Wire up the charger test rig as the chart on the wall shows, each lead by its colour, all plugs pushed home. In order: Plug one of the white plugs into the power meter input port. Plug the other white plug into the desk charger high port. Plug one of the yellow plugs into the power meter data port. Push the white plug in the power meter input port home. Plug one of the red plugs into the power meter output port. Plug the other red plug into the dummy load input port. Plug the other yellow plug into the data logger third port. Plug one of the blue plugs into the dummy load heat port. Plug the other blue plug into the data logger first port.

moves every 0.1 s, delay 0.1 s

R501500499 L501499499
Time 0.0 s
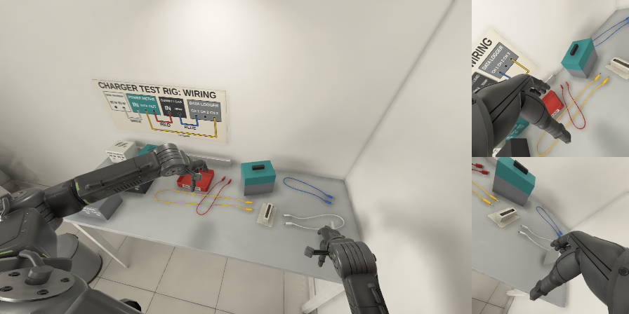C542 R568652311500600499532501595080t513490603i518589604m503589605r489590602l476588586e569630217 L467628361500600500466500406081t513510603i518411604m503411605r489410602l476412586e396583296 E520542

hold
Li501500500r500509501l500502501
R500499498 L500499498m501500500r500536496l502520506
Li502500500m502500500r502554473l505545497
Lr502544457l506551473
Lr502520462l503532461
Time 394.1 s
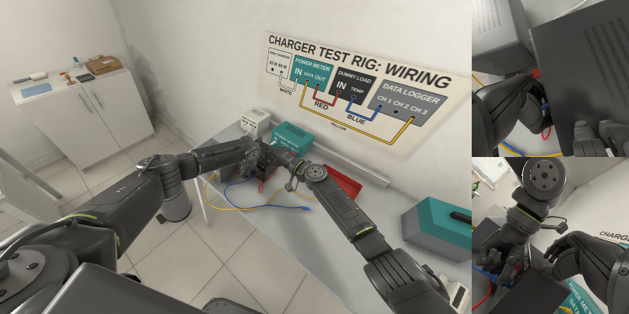C547 R532634374460575553453434558011t513529603i520553605m505553605r492534555l482533550e580607268 L522657370564576492569438464000t508470589i515453592m505462553r491464547l482465543e454591319 E518547

L498500499
L498500499
hold
hold
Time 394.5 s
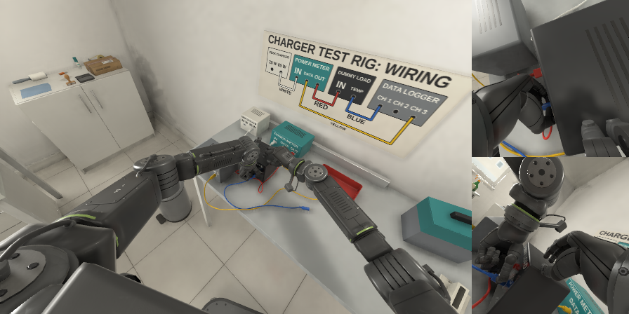C547 R532635374459575553453434558011t515529603i520553605m505553605r492534555l482533550e580607268 L521657370564576492569438464000t509470590i515454592m505462552r491464547l482465543e452592318 E518547

Rt502463501
hold
Rt501463501 L499500500t507479486i505521483
Lt508477484i506522481
Rt500463501
hold
Rt500463501 L498500499
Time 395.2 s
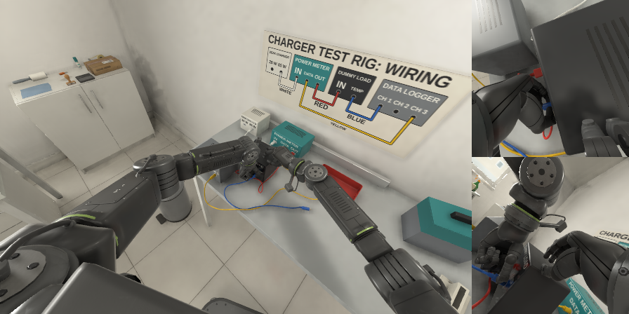C547 R531635373459575552453434559011t515530603i520553605m505553605r492534555l482533550e580607267 L521657369564576492569438464000t510470590i516454592m505462552r491464547l482465543e452591318 E518547

Rt500463501
Rt499463501
hold
R497511499
hold
Rt499463501 Lt505482489i504518487
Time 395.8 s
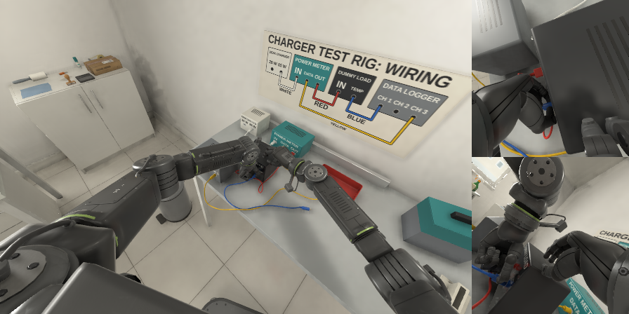C547 R531635373459575552453434559010t514530603i520553605m505553605r492534555l482533550e580607267 L521657369564576492569438463000t510470590i516454592m505462552r491464547l482465543e451592318 E518547

L499500501t501493497i501507497
Rt498463501 Lt500501500i500499500
L500501501t500501500
L500501501t501502499i500499499
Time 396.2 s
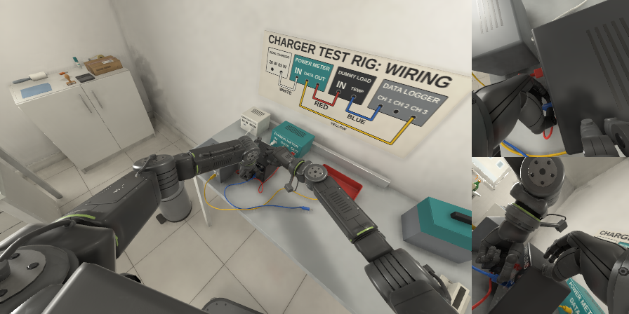C547 R531635373459575552453434559010t514530602i520553605m505553605r492534555l482533550e580607267 L521657369564576492569438464002t509472591i515452593m505462552r491464547l482465543e452591319 E518547

Lt501502499i500498499
Lt501505500i499494499m500500502r500501501l500500501
Lt503506500i499492499m500501505r500500503
Lt503503500i499495499m500502506r500501504l500502504
